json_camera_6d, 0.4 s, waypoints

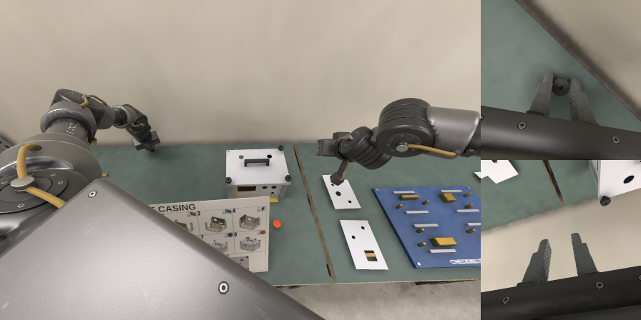R 282 -37 600, 5 -5 100, -100 -6 5, 30. L -467 -59 955, -19 36 91, 85 -41 33, 23. Base. Camera 732, 0 -62 -78
{"right": {"position": [0.282, -0.037, 0.600], "rotation": [-0.058, 0.997, 0.057, -0.997, -0.061, 0.046], "gripper": 0.030}, "left": {"position": [-0.467, -0.059, 0.955], "rotation": [-0.491, -0.840, 0.230, 0.851, -0.407, 0.332], "gripper": 0.023}, "base": [0.000, 0.000, 0.000]}

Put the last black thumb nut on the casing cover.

{"right": {"position": [0.283, -0.037, 0.600], "rotation": [-0.058, 0.997, 0.057, -0.997, -0.061, 0.046], "gripper": 0.030}, "left": {"position": [-0.403, -0.083, 0.896], "rotation": [-0.370, -0.904, 0.215, 0.916, -0.316, 0.247], "gripper": 0.000}, "base": [0.000, 0.000, 0.000]}
